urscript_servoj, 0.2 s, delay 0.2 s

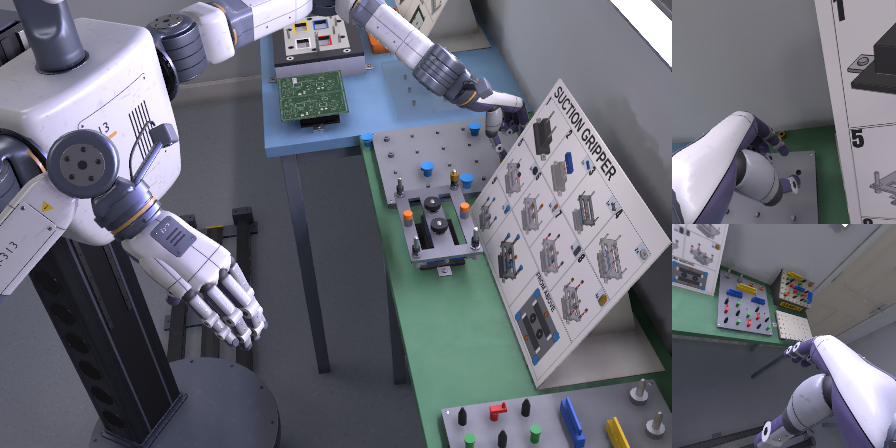R joints 89 63 -54 123 77 -99 54, 478 -262 1129, 0 0 -100, 100 0 0, 96, tips 15 -12 123, 21 106 124, 4 106 125, -13 107 122, -28 104 102. L joints 93 69 -106 97 45 -63 105, 616 465 909, 27 -10 -96, -56 -83 -7, 15, tips 15 -25 125, 15 -68 125, 6 -43 74, -10 -40 66, -22 -39 59. Torso joints 654. Base. Camera 934 -709 1754, -40 65 -64, 89 45 -10
servoj([1.5556, 1.0983, -0.9510, 2.1432, 1.3380, -1.7345, 0.9348]) # right
rq_move(0) # right
set_thumb([0.015, -0.012, 0.123]) # right
set_index([0.021, 0.106, 0.124]) # right
set_middle([0.004, 0.106, 0.125]) # right
set_ring([-0.013, 0.107, 0.122]) # right
set_little([-0.028, 0.104, 0.102]) # right
servoj([1.6311, 1.2066, -1.8561, 1.7006, 0.7823, -1.1062, 1.8324]) # left
rq_move(215) # left
set_thumb([0.015, -0.025, 0.125]) # left
set_index([0.015, -0.068, 0.125]) # left
set_middle([0.006, -0.043, 0.074]) # left
set_ring([-0.010, -0.040, 0.066]) # left
set_little([-0.022, -0.039, 0.059]) # left
set_torso([0.654])
set_base([0.000, 0.000, 0.0000])

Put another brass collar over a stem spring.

servoj([1.5233, 1.1365, -1.8152, 1.4734, 0.7426, -1.0567, 2.0894]) # left
rq_move(213) # left
set_thumb([0.015, -0.026, 0.124]) # left
set_index([0.015, -0.069, 0.125]) # left
set_little([-0.021, -0.039, 0.059]) # left
set_base([0.000, 0.000, 0.0001])
